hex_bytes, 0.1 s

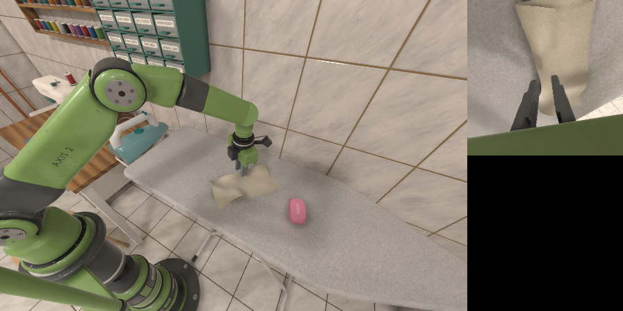R 26 469 398, -2 100 1, 47 1 -88, 24. Camera 1390, 0 70 72, 100 0 0

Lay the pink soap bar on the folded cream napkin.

8017FF7AF7DF81C7FDBEA
